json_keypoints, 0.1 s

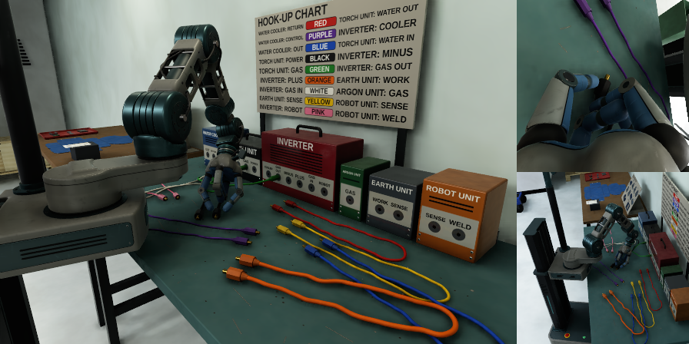R 377 126 31, -36 -57 -73, -85 53 0, 26, tips 0 -22 158, -14 0 124, 0 22 157, 24 0 96. Base. Camera 138 -742 391, 37 88 -28, 92 -39 -2
{"arm": {"points": [420.0, 194.3, 119.2, 395.8, 113.3, 31.0, 357.2, 137.7, 31.0], "thumb": [0.0, -22.3, 157.9], "index": [-13.9, 0.0, 124.5], "middle": [0.0, 22.4, 157.2], "ring": [23.6, 0.0, 95.6]}, "base": [0.0, 0.0, 0.000]}

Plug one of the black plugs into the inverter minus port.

{"arm": {"points": [416.0, 194.6, 105.7, 393.6, 111.5, 19.1, 354.2, 134.7, 19.0], "thumb": [0.0, -22.1, 157.8], "index": [-15.2, 0.0, 122.1], "middle": [0.0, 22.5, 156.9], "ring": [23.4, 0.0, 98.3]}, "base": [0.2, 0.0, 0.000]}
